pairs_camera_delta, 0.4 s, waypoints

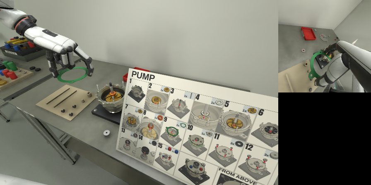R -292 -88 562, 5 81 59, 99 -9 5, 125, tips 21 -6 176, 34 140 177, 9 140 178, -14 60 80, -31 59 72. Camera 1321, -5 -77 -63

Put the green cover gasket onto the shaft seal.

position x=+155 y=+25 z=-39 rotation rx=-0.1 ry=+0.4 rz=-0.3 grip=-14 thumb thumb_x=+1 thumb_y=+11 thumb_z=+2 index index_x=+0 index_y=-7 index_z=+1 middle middle_x=+0 middle_y=-4 middle_z=+0 ring ring_x=+0 ring_y=+0 ring_z=+0 little little_x=+1 little_y=+0 little_z=+0
